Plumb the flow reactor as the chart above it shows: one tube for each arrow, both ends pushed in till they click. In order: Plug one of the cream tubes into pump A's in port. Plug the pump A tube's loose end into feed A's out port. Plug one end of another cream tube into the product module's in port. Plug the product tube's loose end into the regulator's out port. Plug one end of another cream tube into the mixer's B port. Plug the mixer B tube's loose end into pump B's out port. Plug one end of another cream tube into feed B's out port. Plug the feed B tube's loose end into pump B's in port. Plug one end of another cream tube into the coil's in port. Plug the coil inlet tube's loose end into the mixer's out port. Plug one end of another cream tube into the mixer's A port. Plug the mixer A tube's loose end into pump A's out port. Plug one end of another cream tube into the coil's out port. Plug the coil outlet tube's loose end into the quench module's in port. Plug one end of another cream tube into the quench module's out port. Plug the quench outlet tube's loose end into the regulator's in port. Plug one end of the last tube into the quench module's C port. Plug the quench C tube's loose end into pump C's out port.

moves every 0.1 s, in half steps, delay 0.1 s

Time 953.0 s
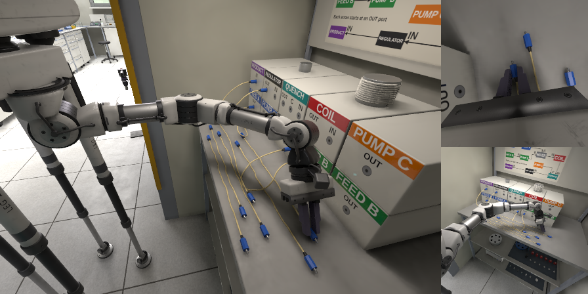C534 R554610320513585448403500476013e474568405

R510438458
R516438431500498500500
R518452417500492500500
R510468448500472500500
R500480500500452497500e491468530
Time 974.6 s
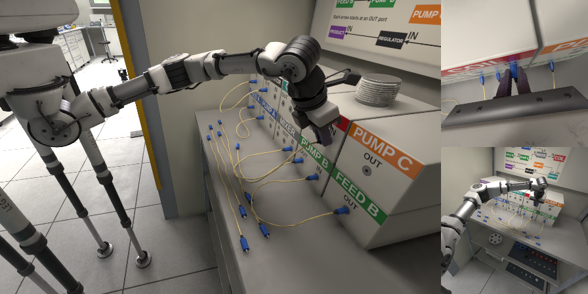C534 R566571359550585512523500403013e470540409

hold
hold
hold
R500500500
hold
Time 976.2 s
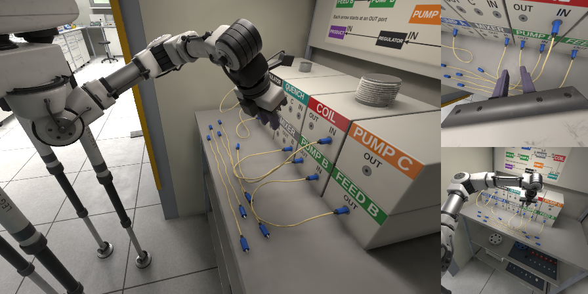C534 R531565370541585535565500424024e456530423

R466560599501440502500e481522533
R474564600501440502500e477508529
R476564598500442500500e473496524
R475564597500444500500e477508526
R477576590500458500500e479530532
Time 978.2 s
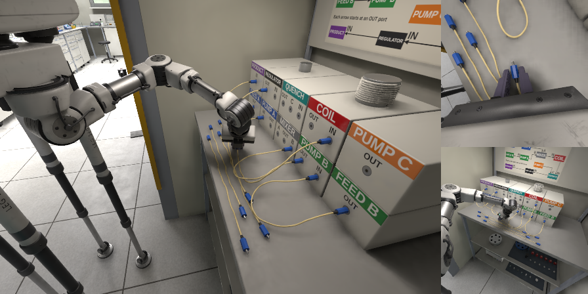C534 R516612414504585552600501491019e446547440

hold
hold
hold
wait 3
R499490498
R500478497500504500500
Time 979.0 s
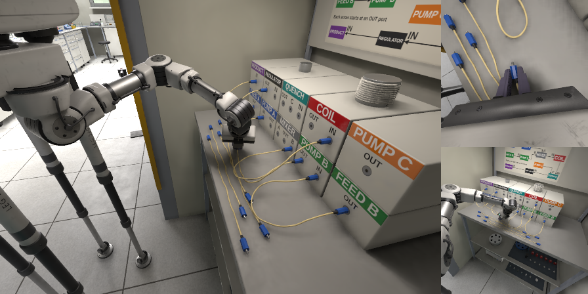C534 R516612414504585552600500491014e446547440

R500470497500516500500
R501468494502530499500
R502462493502542499500e467466513
R504456489500550500500
R509454485500552500500
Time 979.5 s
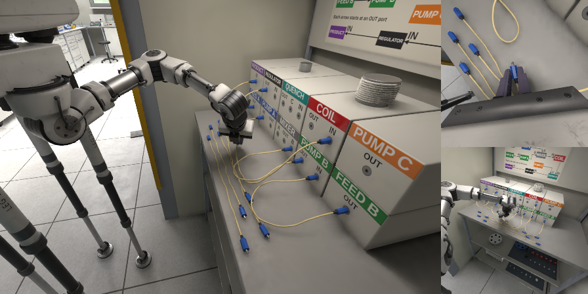C534 R517604412517585550594500467014e439540443

R516458482500552500500
R528470480500554500500e476490511
R538482480500554500500e482496509
R545494482502554499500e487510510
R548502483500554497500e489518512
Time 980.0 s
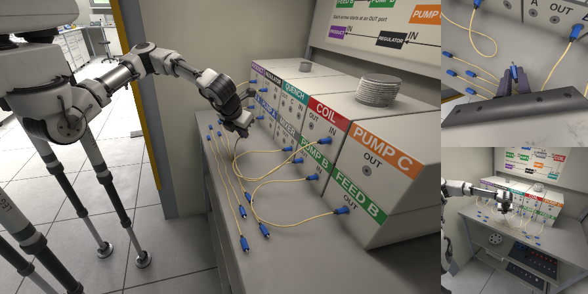C534 R523595407539585536567501426014e433539446

R547508488499554498500
R548512493499552498500
R559518497500544500500
R568524499502534499500e525528493
R569524504500518500500e536522484
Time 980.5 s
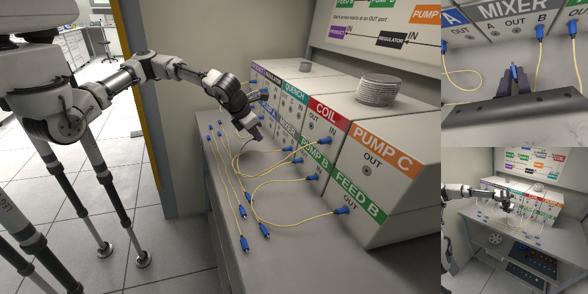C534 R538598405551584515528500404014e434546447

R565520507499506498500e541522480
R547514508e530514484
R531508506502500499500
R514502502
hold
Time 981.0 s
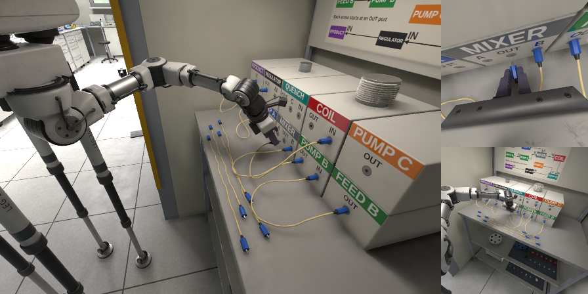C534 R551602407553584513523500403014e441549444

R500502500
hold
R501500502
R508498504498500501500
R517498505
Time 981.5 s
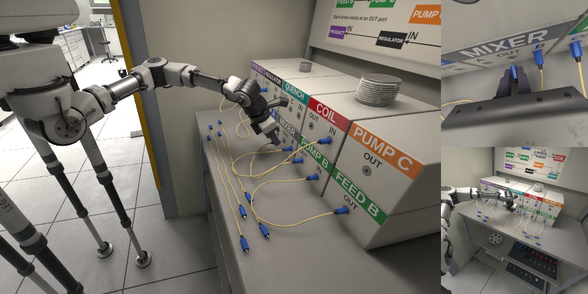C534 R551603407553584513523500403014e442550443

R521500504498500501500
R518500503
R521500507
R523502507
R519502505502500499500
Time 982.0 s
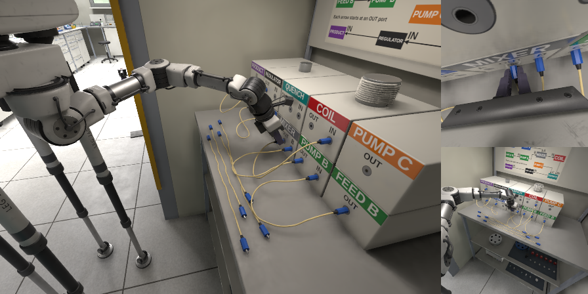C534 R555602407551585511523500403014e444551442

hold
hold
R507502502
R501502502499500496515
R500502503500500497512
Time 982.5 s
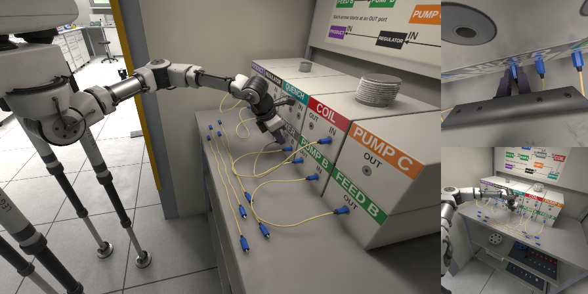C534 R555602408550586512522500403014e445551441

hold
hold
hold
hold
hold
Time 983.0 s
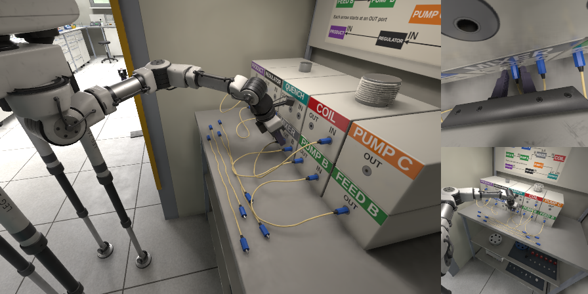C534 R555603408551585512522500403026e444551442

hold
hold
R489482496
R473464488500500500503e483474508
R440456476500502500500e464466519
R410462464500508500500e444468529
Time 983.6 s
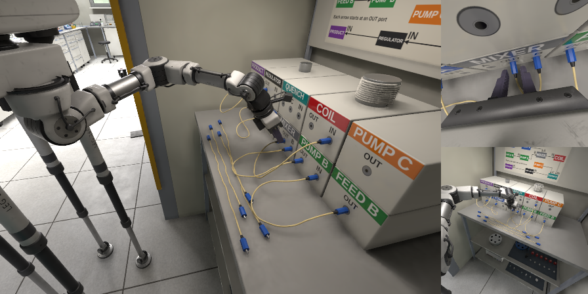C534 R551597406552585512522500403027e443548443

R398476456500526500495e426480539
R399490453498544501500e423502541
R399498453498554501500e421516539
R402500450498556501505e425520534
R410502441498558501500e440520524
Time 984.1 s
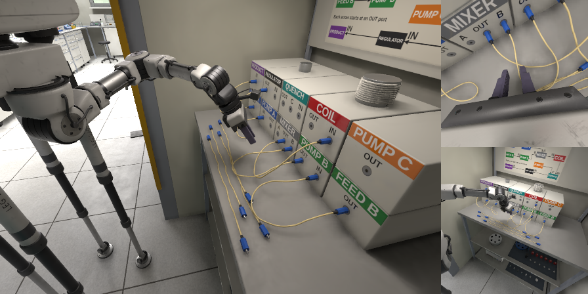C534 R522593393553585492485500401024e420546454

R424504427498558501500
R452508411500556500500
R478512398500556500500
R501514392498558501500e571526477
R514514392498556501500e585520466
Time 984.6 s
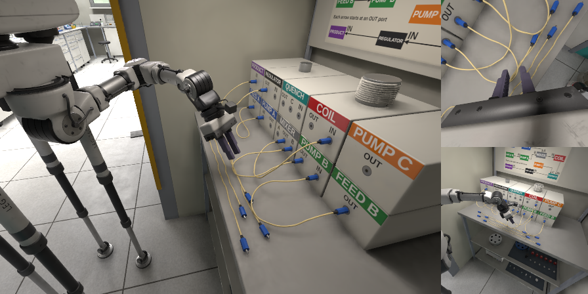C534 R511595372543585469442500419024e420552455

R519514393500556500500e592524458
R521512394500556500500e594526448
R522512393500556500500e594526441
R522514393500552500500e592526432
R521516391499542498500e587520426
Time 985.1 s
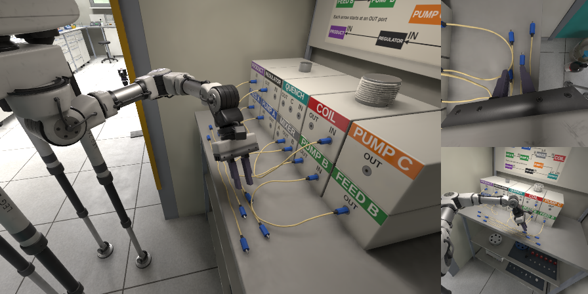C534 R517599340519585451407500463024e449559439

R522520393499530498500e575516427
R528528419499516498500
R531538452
R532530482
R528518500
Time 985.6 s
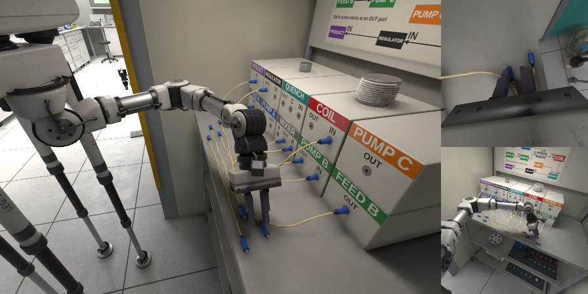C534 R525606322512585448403500477024e463564425

R517508505
hold
hold
hold
R504504489501488502500
R508508481501480502500
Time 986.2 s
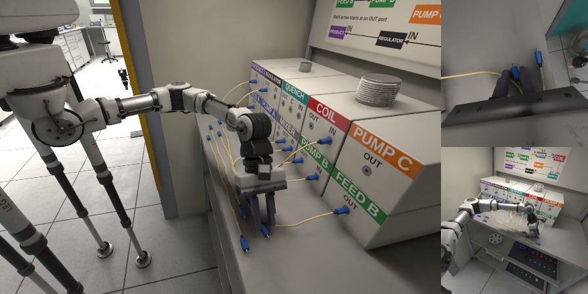C534 R527607323513585448403500475024e464565424

R505512483500484500500e505488493
R502514493500492500500
R500512500
R498510501
R496506508
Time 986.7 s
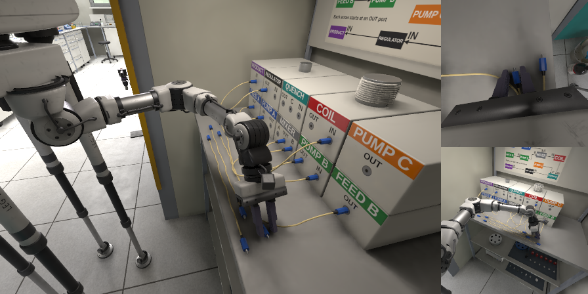C534 R528610320517585450406499466024e465564423

R494502512
R496500514
R496500511500500500495
R498502507
R500504503
